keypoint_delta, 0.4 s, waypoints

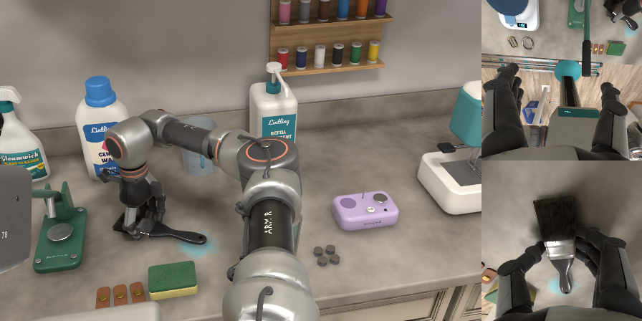R -233 743 791, 1 100 2, 32 -2 95, 45, tips 0 -34 144, 23 27 147, 0 28 146, -23 29 147. L -448 351 555, 0 100 0, 98 0 18, 126, tips 0 76 145, 23 -74 147, 0 -74 147, -23 -74 147. Base. Camera 1670, -1 58 81, 100 1 0

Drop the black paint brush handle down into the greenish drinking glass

R500494501505500516495500488t500531489i500485495m500483495r500482495 L500500500 B500500500
